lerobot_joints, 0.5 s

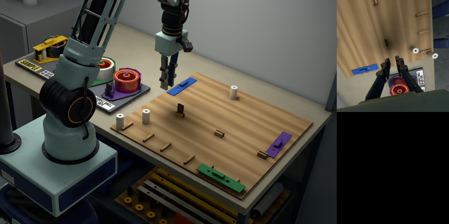R joints 9 23 14 107 -6 51 -81, 487 29 130, -1 1 -100, -100 0 1, 20. Torso joints 353. Base. Camera -630 -768 954, 67 47 -57, 61 -79 7
{"j1.pos": 8.6, "j2.pos": 23.0, "j3.pos": 14.3, "j4.pos": 107.3, "j5.pos": -6.1, "j6.pos": 50.9, "j7.pos": -81.5, "grip.pos": 15, "t1.pos": 353.2, "forward.pos": 0.0, "left.pos": 0.0, "turn_left.pos": 0.0}

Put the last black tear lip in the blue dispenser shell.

{"j1.pos": 13.5, "j2.pos": 26.9, "j3.pos": 12.5, "j4.pos": 105.7, "j5.pos": -7.1, "j6.pos": 48.5, "j7.pos": -87.8, "grip.pos": 14, "t1.pos": 353.2, "forward.pos": 0.2, "left.pos": 0.0, "turn_left.pos": 0.0}
